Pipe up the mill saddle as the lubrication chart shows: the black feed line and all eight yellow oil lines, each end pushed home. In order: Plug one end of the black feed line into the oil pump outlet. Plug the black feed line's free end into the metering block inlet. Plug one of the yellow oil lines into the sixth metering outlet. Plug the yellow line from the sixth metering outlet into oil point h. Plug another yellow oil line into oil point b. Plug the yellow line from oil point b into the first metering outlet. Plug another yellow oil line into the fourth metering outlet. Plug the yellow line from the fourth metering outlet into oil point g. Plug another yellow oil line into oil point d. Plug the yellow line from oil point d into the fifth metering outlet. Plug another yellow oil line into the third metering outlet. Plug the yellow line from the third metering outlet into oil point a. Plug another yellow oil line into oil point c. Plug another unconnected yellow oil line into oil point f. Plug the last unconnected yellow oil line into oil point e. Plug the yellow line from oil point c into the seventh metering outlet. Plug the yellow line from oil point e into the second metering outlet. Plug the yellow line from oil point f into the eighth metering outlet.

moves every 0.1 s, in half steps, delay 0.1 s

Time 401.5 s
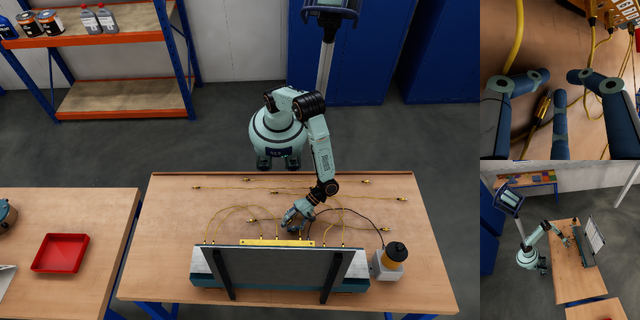C551 R514824412428554456432458560023t500478647i516509646m484509647e540716481

R519504534500466500500t500503500
R514506527500474500500
R509506514500484500500
R503504503
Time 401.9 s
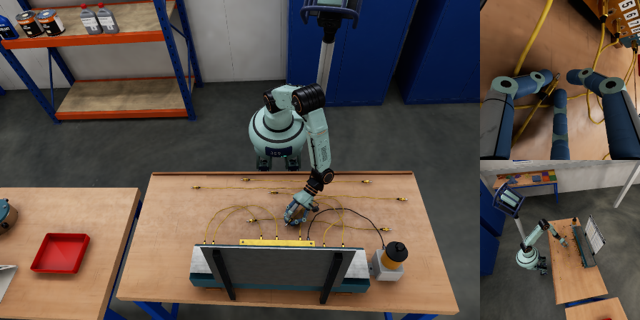C551 R518825418440554442420458543021t500481647i516509646m484509647e540711485

hold
hold
Rt500506500i496498500m504497500
Rt500504498i496498498m504497498
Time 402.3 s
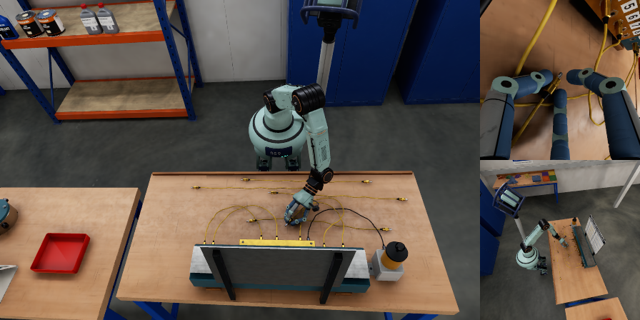C551 R519825418440554441420458542020t500481647i516509647m484509647e540711485

Rt500504500i496498500m504498500
Rt500503499i497498499m504498499
Rt500501501i499500501m501500501
Rt500502499i497498499m504498498
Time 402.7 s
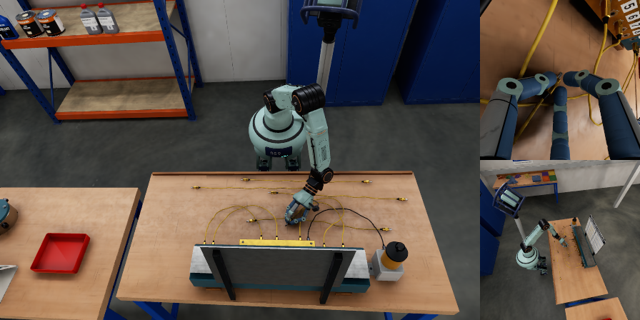C551 R519825418440554441420458542010t500487646i511506646m489507646e540711485

Rt500503499i497498499m503497498
Rm503497498
Ri498499499m502498499
hold
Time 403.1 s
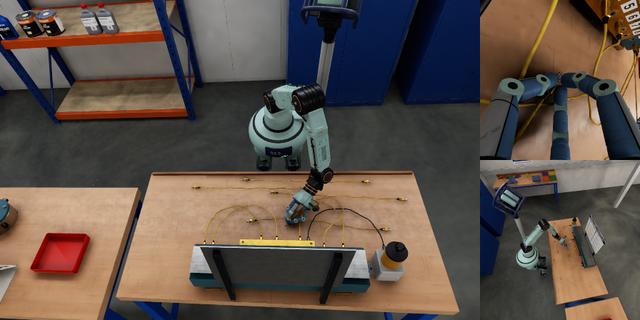C551 R519825418440554441420458542006t500488646i509505645m491506645e540711485

R499500498500502500500
R495502493500508500500t500501500i501501501m500499500
R493502488500514500500t500499500
R488502479500522500500i502501501
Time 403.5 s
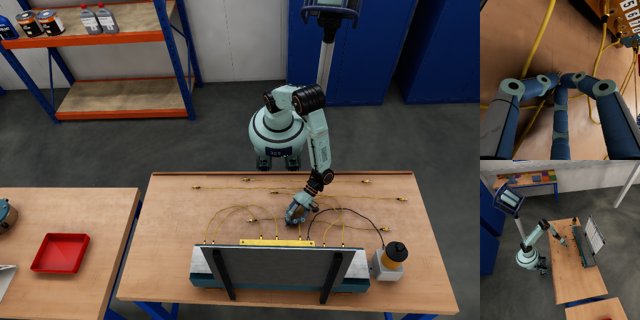C551 R518825417438554443422458546005t500489646i508505645m492506645e540712484

R484502474500526500500
R485502471500528500500
R487502475500526500500t500500501
R491502480500520500500
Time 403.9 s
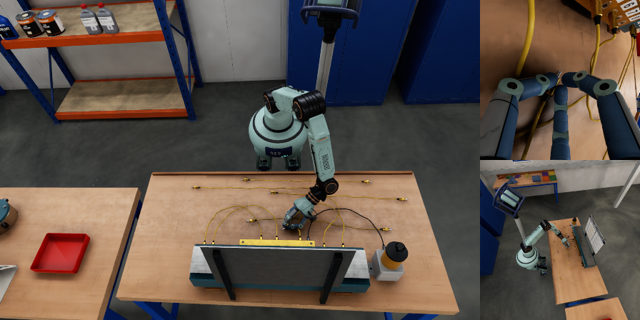C551 R515825412428554457432458560006t500488646i510506646m492507645e541716481

R493500488500512500500t500501500i499500500
R496500495500506500500
hold
Ri501500500
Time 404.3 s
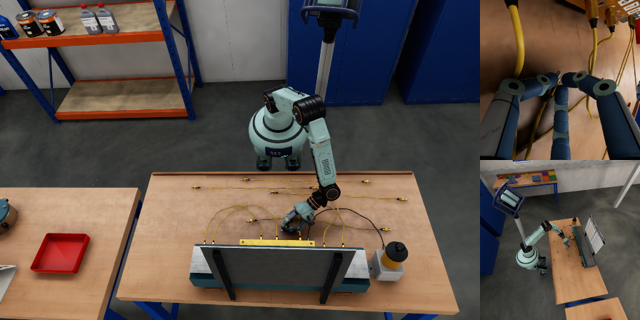C551 R513825410425554463437458565006t500489646i509506646m492507646e541720479

Rt500499500i501500500
hold
R503502501t500498501i502501501m497499501
R505502502t500495501i504502501m495501501
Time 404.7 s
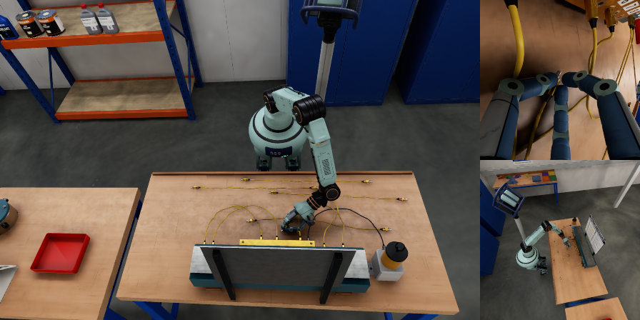C551 R513825410425554463437458565007t500488646i510506646m492507646e541720479

Rt500494501i506503501m493502501
Rt500495500i505503500m493502501
Rt500496500
Rm498501500
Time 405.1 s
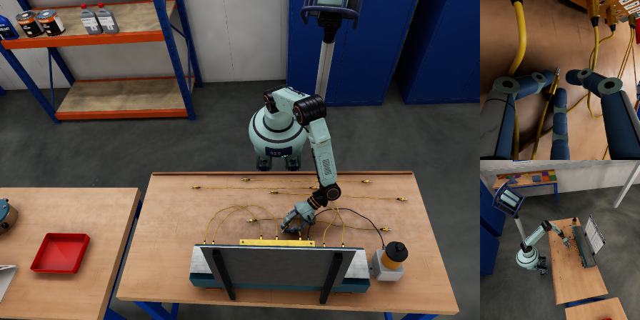C551 R514826411425554463437458565019t500482647i515509647m485509647e541720479

R500500500500498500500
R500500500500488500500
R499502503500478500500
R498502505500474500500
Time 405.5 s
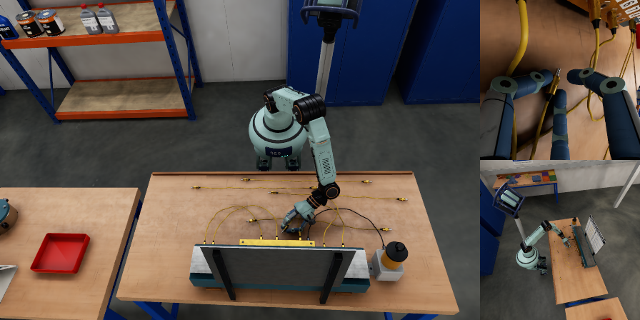C551 R514826411427554458433458561022t500481647i516509647m484510647e541719479

R498504505500474500500
R499504503500472500500
R499504503500474500500
R499506503502484499500m500499500
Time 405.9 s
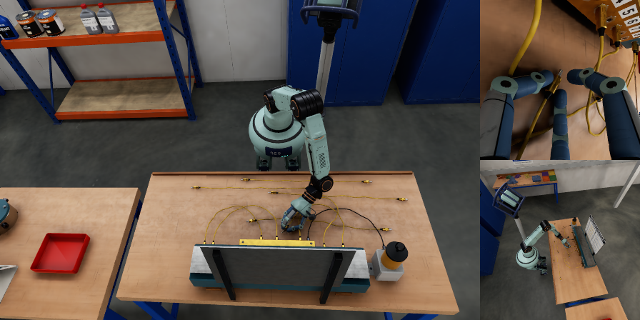C551 R514826411437554444422458547021t500482646i516509647m484510646e538715481

hold
R498506501
hold
Rt500502501i496498500m503497500
Rt500503501
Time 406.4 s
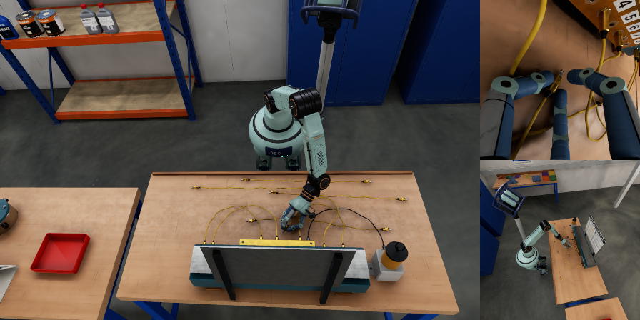C551 R514826411440554441420458543020t500483646i516509647m485510646e537713482

Rt500503501i496498500
Rt500501499i496498498m503497498
Rt500503498i494496497m506495497
hold
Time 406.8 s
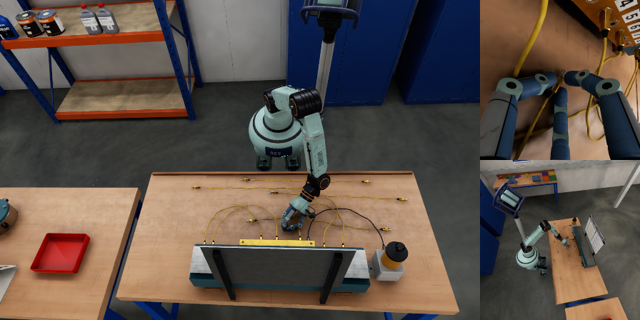C551 R514826411440554441420458543012t500487646i512507646m487508646e537713482

hold
hold
R500504500
R499506498
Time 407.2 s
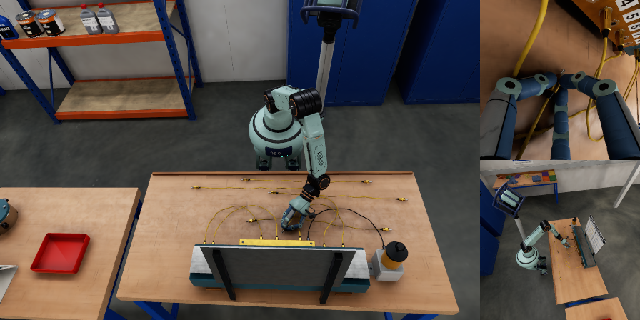C551 R514826411440554441420458543007t500487645i507504644m489508646e537714482

hold
hold
R498502501t500502500
R498498501502498499500t500500501i502501501m502496499
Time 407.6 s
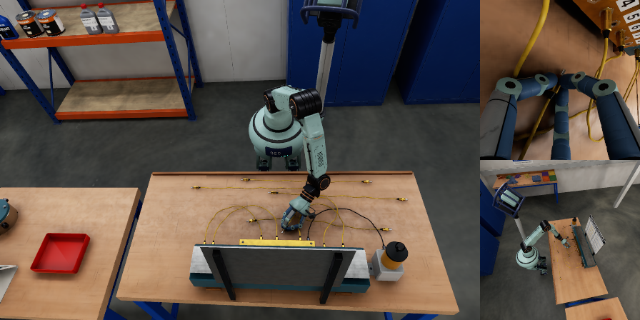C551 R514827411440554441420458543007t500488645i507504644m490509646e537714482

R496498499508488493500t500497501i506504502m498499500
R492496501512480487500t500495501i508505503m495500501
R494498500509486490500t500494501i507504502m495500500
R498500501505494496500t500495501m496500500
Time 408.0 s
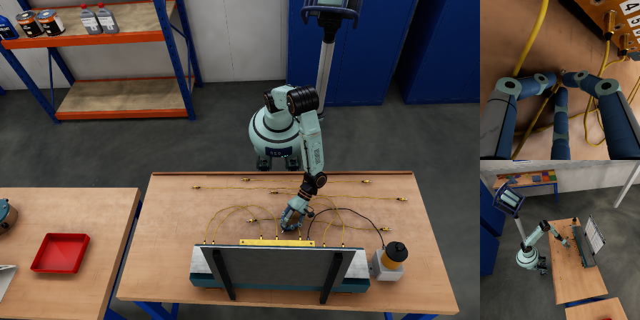C551 R514826411448560440415460534013t500485646i512507646m487509646e533710484

Rt500496501
Rt500495501
Rt500495502
R499504498500496500500m498500501
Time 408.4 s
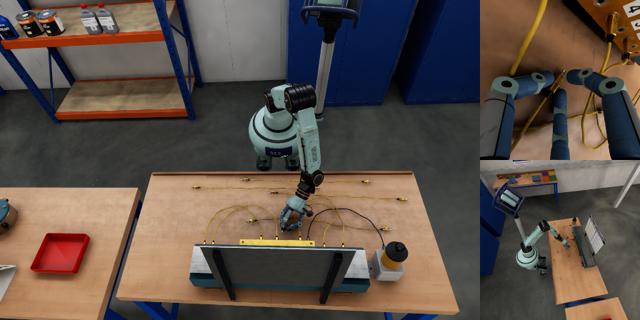C551 R513826411450562439413461531019t500483646i516509647m485509646e532708485

R500506500502490499500t500501502i496498500m503498501
R498508501t500502501
Rt500499501i499499500m501499500
Rt500503499i495497497m505496497
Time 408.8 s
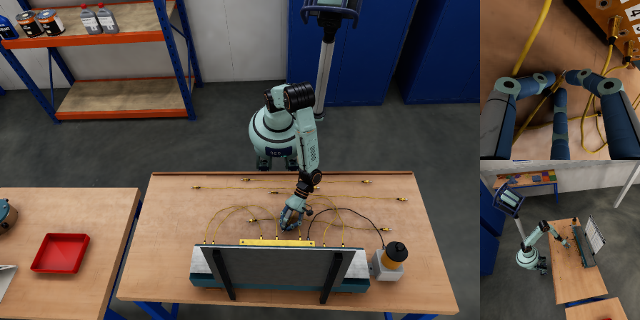C551 R514826411453563437412461527014t500486646i513508647m487509647e531708485

Rt500503499i494497497m506495497
hold
hold
hold
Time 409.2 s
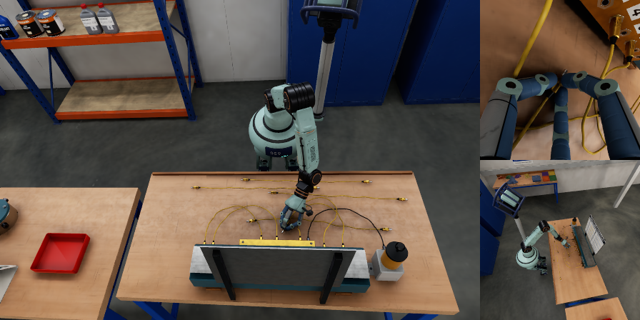C551 R513826411454563438412461527008t500487645i508505644m489509646e531708485

hold
R497496499
R498490501
R497484510500506500500m503496498
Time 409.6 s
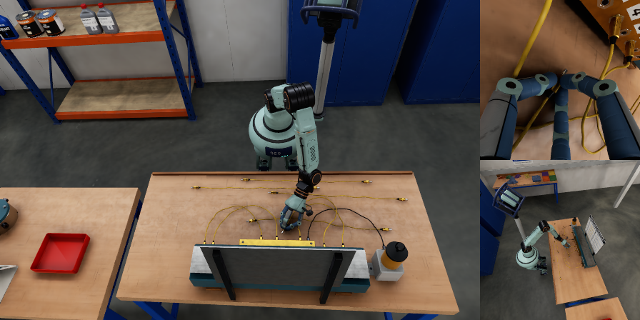C551 R513826411454563438412461527007t500487646i507504644m489508646e531708485

R497480522498512501500i501500501
R494484536499520503500
R492490548499526503500
R491496557497530503500
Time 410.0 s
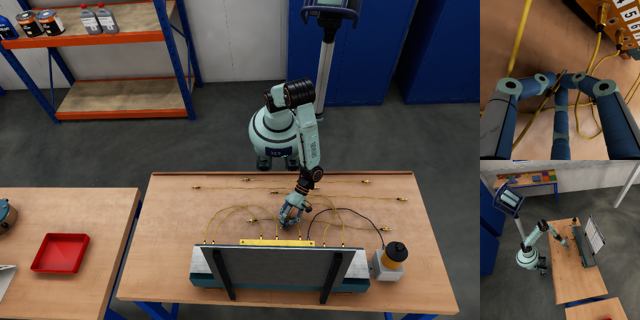C551 R512823416448562442415461534008t500486646i508505645m490508646e532705488

R492500558497530503500
R490502561499532503500
R490500561499532503500
R489500562499532503500i499500499m503496498
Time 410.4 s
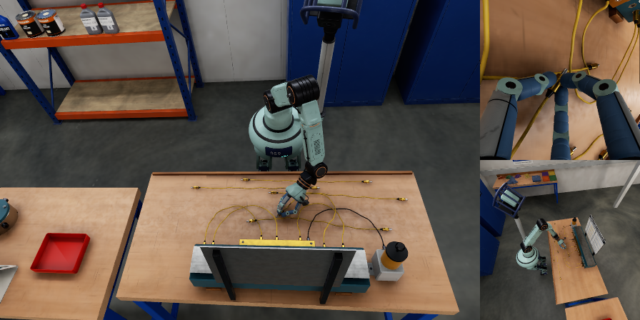C551 R510822429435560453425460553008t500486646i508505645m490508646e535704489

R490502559499532503500t500504499i498499499
R490502561499532504500
R492500558499532504500
R491500557499532504500m504495497
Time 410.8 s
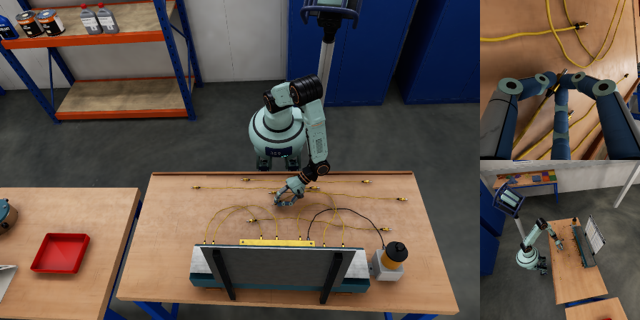C551 R507822443425558469440460569007t500487646i507504644m490508646e538705490

R491500557499530504500t500503498i501500500
R492500548499524503500m502496498
R492500535501518502500t500502499i502501501
R494506519t500503499i501501501
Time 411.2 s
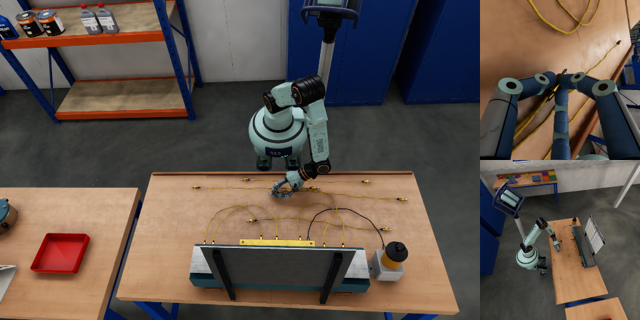C551 R505822455419556485457459581007t500486646i507504644m490508646e540705490

R498510505500504500500
R499512498m502497499
R499512498
R499510498
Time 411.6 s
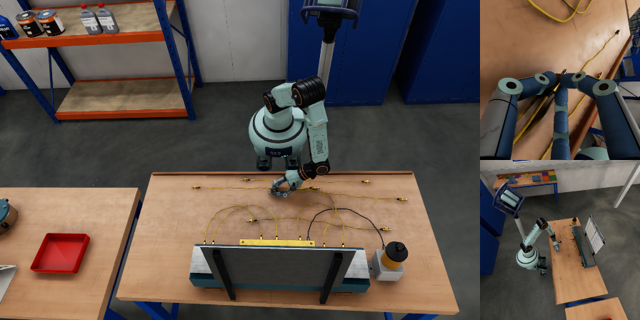C551 R504823458418556489461459583008t500486646i508505645m490508646e540706489

R499508498
hold
R500502500m501494499
hold
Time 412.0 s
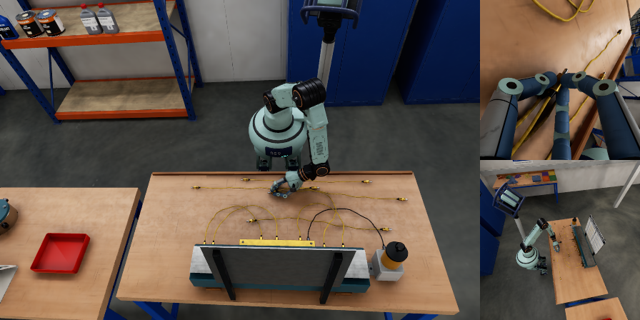C551 R504825458418556489461459583008t500487646i508505645m491510646e541708488

Ri499499499m501493498
Rt500503498
hold
hold
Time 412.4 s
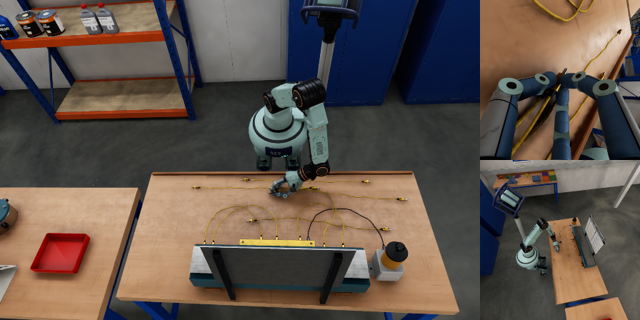C551 R504825458418556489461459583008t500487646i508504644m491509646e541707488

Ri499500500
hold
hold
hold
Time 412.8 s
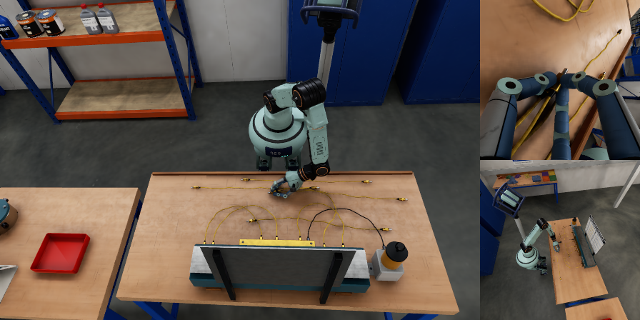C551 R504825458418556489461459583008t500486646i508504645m491509646e541708488

hold
hold
hold
Rm501492498
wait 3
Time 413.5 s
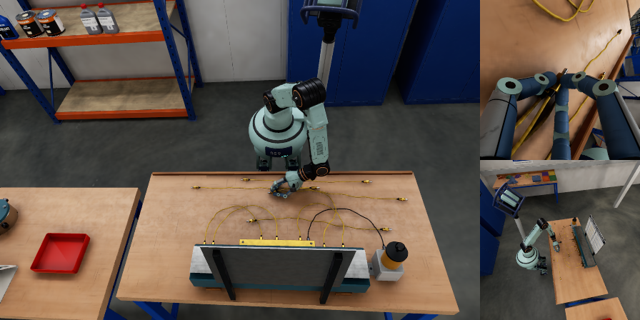C551 R504825458418556489461459583008t500486646i508505645m490509646e541707488

hold
hold
hold
hold
R498504501
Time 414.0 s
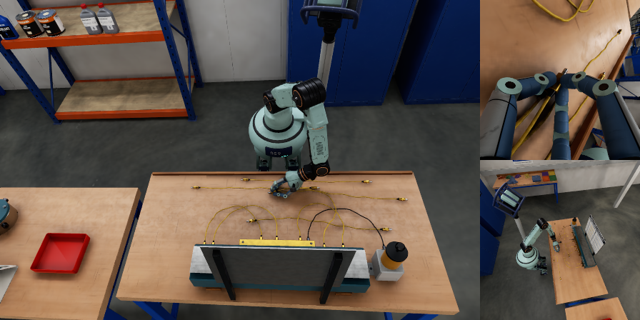C551 R504825458418556489461459583008t500486646i508505645m490508646e541707488

R498508501
hold
R499508498
Ri496497498m501494498
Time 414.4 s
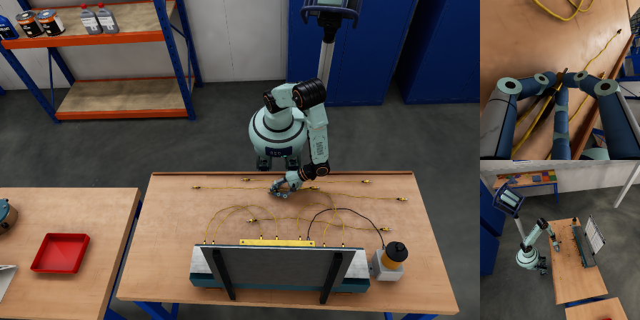C551 R504825458418555489461459583010t500486646i510506646m490508646e541708488

Rt500504499m502498499
Rt500503499m505499498
hold
hold
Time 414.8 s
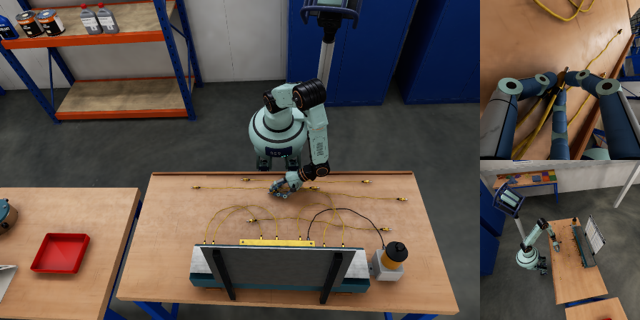C551 R504825458418555489461459583010t500487646i512508646m489506646e541708488

hold
R497488499
R499474496502498499500t500503499m504497498
R498466488500490500500i495497498
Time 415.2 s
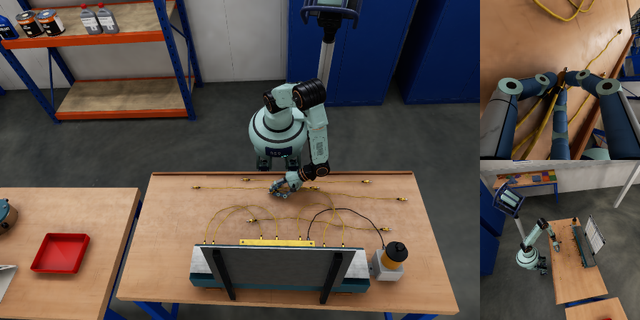C551 R504824457418556489461459583009t500487646i512507646m490506646e540707488

R497466480499480503500t500503499i497498498m503498498
R497470474499474503500
R495476470499470504500
R492478467499468504500
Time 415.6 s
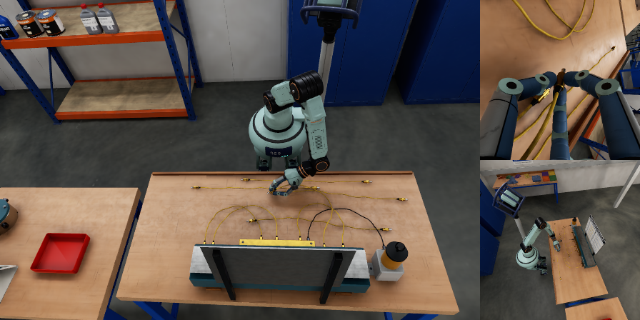C551 R504817453419555478451459577009t500487646i512507646m490506646e538702493

R490478467499468503500
R492478467497468503500
R495478468497468503500
R493480469499468503500
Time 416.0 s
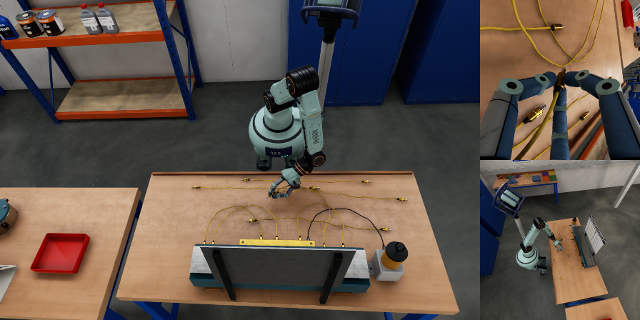C551 R502812445425553459436458564010t500487646i512507646m490506645e534698496

R493480469499468503500
R494484466498470505500
R496490465498470507500
R495498463499468509500i497498499
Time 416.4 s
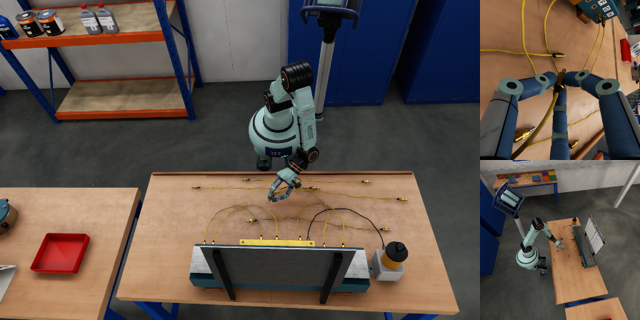C551 R501808438436550442424457548010t500487646i512507646m490506645e530694499

R494506462499468509500
R491510463497470510500t500504498i496497498m504498498
R489510464497470510500i495497498m504497498
R489508464498470511500t500505498
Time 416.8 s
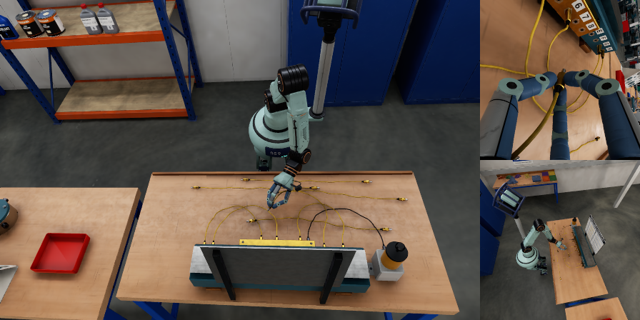C551 R500809429447545428418451530009t500487646i512507646m490506645e526696496

R490506461498470511500
R490508461497470510500m505497498
R489510459497470510500i495496497
R489510459497470510500
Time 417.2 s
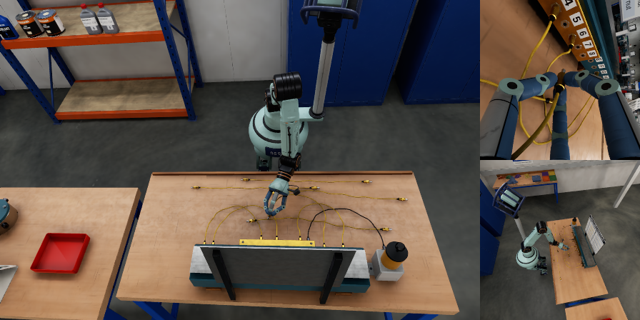C551 R498810420461541417417445512009t500488646i511507646m490506646e520700491

R492510460499470509500
R489512459500470511500t500504498i496497498m504497498
R488510455497474510500t500503498m503498498
R489510453498484505500i497498498
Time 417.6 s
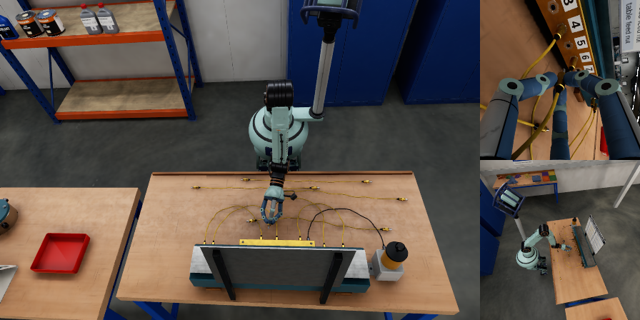C551 R497813411477537410421438494009t500488646i511507646m490506646e512704487

R494510455
R497508463i496497498
R499506475t500503499i495497497
R500504487t500502499i495497498
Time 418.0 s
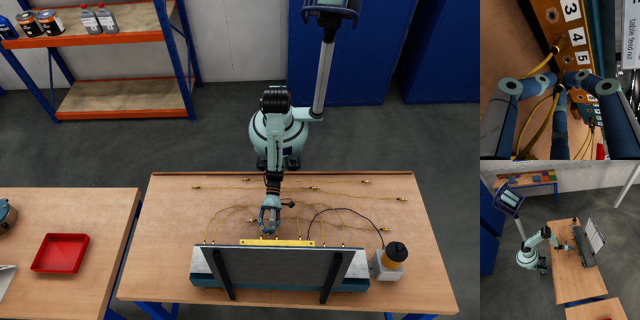C551 R495815401483536408424436489009t500487646i512507646m490506646e509709483

hold
hold
hold
R499502498492496501500
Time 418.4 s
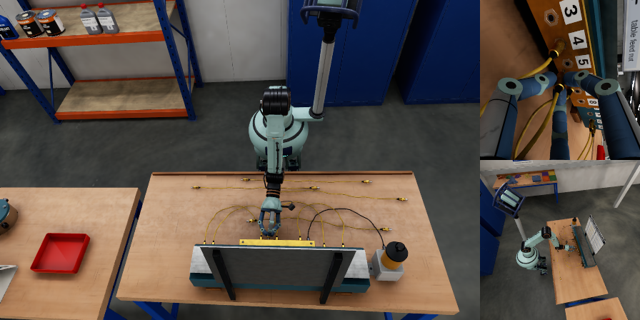C551 R495815400483536408423437489009t500487646i511507646m490505646e509710482

R498504494485492501500
R497506492481490501500
R499504492481490501500
R499502492
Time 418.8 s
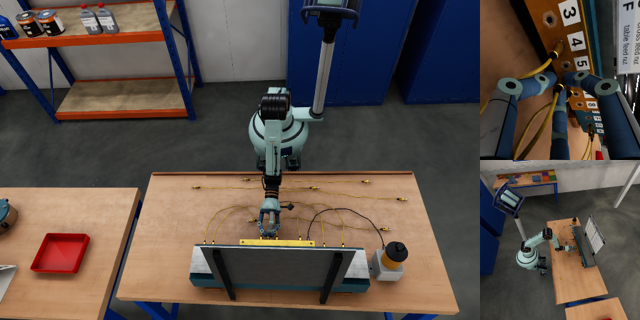C551 R495816399487527405424435491009t500487646i511507646m490505645e507714479

R498500490496498501500
R499500492498500501500
hold
Rt500504498i495497497m505499498
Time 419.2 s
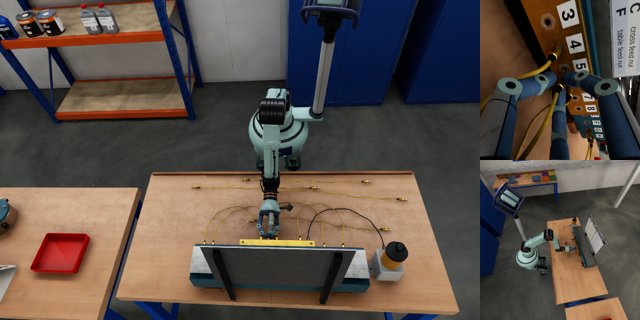C551 R495816397489523403425435493009t500486646i511507646m489504645e505717477

Rt500505498i494496497m506498498
hold
R501496496
R502494493
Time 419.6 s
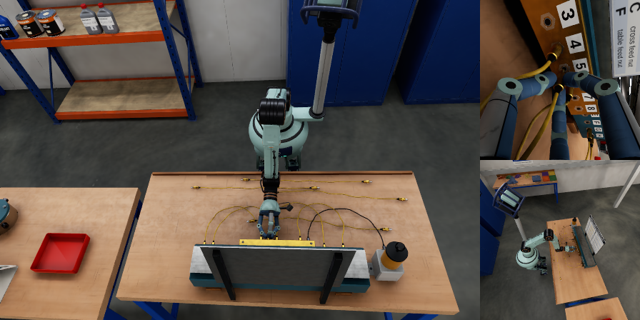C551 R495816397489523403425435493009t500487646i510507646m489504646e505717477

R502496493
R501500491
R500500489
R500498487
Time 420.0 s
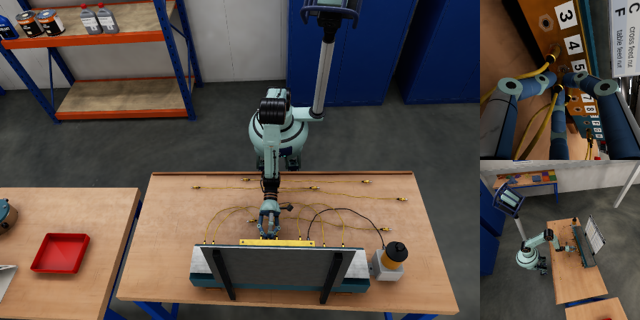C551 R495816397489523403425435493009t500487646i510507646m488504646e506717477

hold
hold
R501500496
R500500500499498503500
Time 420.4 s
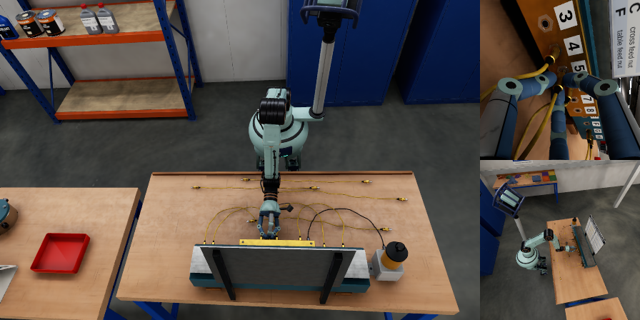C551 R495816396489523403425435493009t500487646i510507646m488503646e506717477

R502500499501498515500
R501500497501500527500
R501498496501500532500
R502498495501500532500
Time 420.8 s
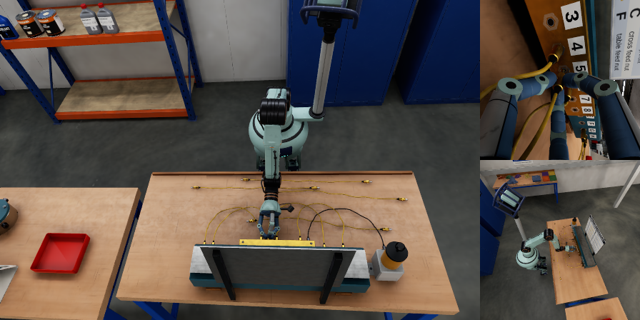C551 R495816397487522403432428492009t500486646i509507646m488503646e507717477

R502498495502500533500
R502498495502498533500
R502498495502498533500
R501498496501500532500
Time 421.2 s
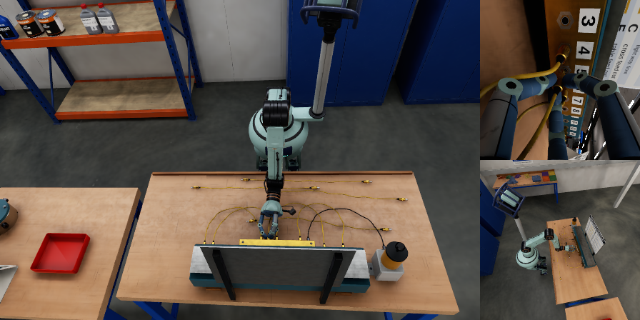C551 R495816397482520404450414491009t500487646i509507646m486499646e509719476

R501498496501500521500i497496498m508504498
Rt500504499
Rm507504498
Ri497496498
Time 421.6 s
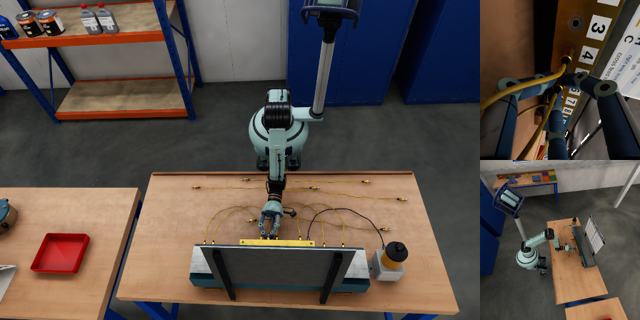C551 R495816397479518404464407490009t500487646i509507646m487500646e510720475

Rt500503499i497497499m505504499
R499498498t500502499i498497499m503504500
R499498503i498497499m503504500
R498500507499500503500i498498499m502504500
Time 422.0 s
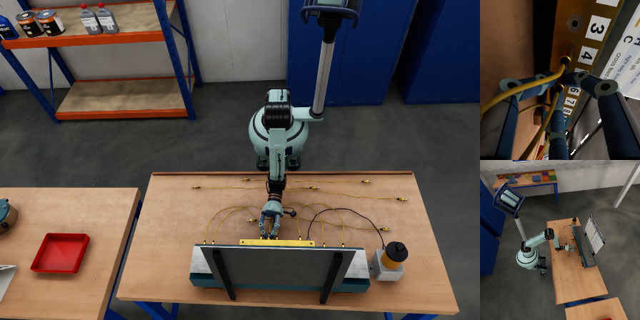C551 R495816396480518404464407490009t500487646i511508647m489502646e510720475

R498500507500500513500t500501500i498498499
R501500504502500523500i498498499
R503498501501500527500
R502500499501500525500m501500500
